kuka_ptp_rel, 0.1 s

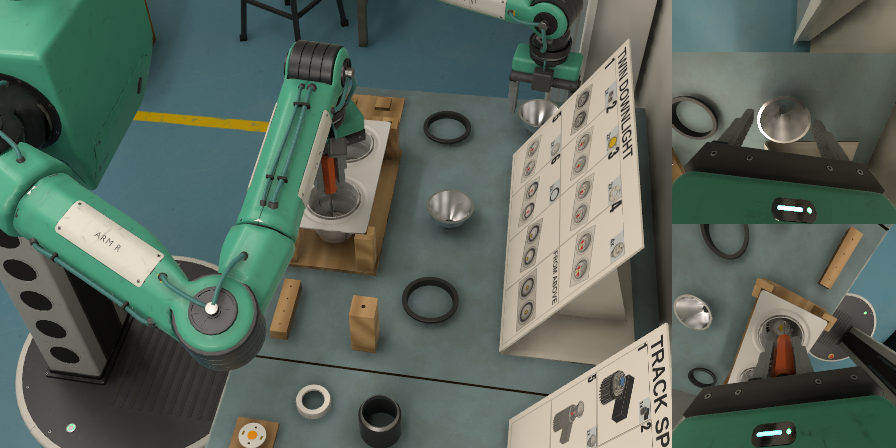R joints 76 26 -69 113 84 -108 138, 491 -59 946, 0 0 -100, -81 -58 0, 25. L joints 82 20 -78 42 -102 90 -79, 807 251 852, 0 0 -100, 98 -17 0, 87. Torso joints 562. Base. Camera 738 -957 1868, -18 65 -74, 98 19 -6

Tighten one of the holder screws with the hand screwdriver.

R: PTP_REL {A1 -0.02, A2 0.05, A3 0.08, A4 0.07, A5 0.06, A6 0.12, A7 -0.84}
R: GRIP(0.0)
